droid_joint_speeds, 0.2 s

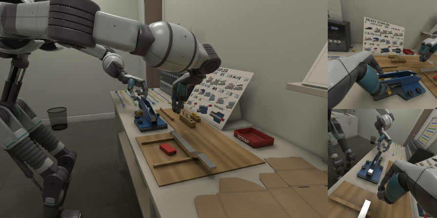R joints 110 51 -100 76 130 -79 -79, 710 -308 125, -20 -4 -98, -17 98 0, 8, tips 22 38 153, 23 77 155, 9 56 79. L joints 84 54 -92 134 8 -54 128, 560 -3 103, 11 -69 -71, -99 -16 0, 17, tips 21 -32 153, 23 -84 154, 9 -55 93. Torso joints 467. Camera 534 -1143 385, 14 95 -30, 99 -14 0

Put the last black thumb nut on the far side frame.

[0.03, -0.20, -0.04, 0.08, -0.04, -0.23, -0.25, 1.00, 0.000, 0.000, 0.000, 0.000, 0.000, 0.000, 0.000, 0.000, 0.000, 0.00, 0.00, 0.00, 0.00, 0.00, 0.00, 0.00, 0.85, 0.000, 0.000, 0.000, 0.000, 0.000, 0.000, 0.000, 0.000, 0.000, 0.001]
